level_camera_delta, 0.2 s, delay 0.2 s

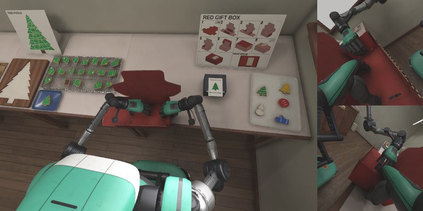R -58 941 316, -19 98 0, -98 -19 -2, 31, tips 15 28 123, 21 74 125, 4 73 125, -13 71 121, -27 72 109. L -223 947 339, 2 100 1, -100 2 0, 83, tips 15 3 124, 21 -95 125, 4 -95 125, -12 -95 122, -28 -96 107. Base. Camera 1764, -11 92 38, 99 12 0

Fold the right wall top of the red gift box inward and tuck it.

R501507502500500500480t502516496i499491498m500496499r500496500l500499500 L496516500498500502485t500487501i500501500m500515501r500500500l500499499 B500500500
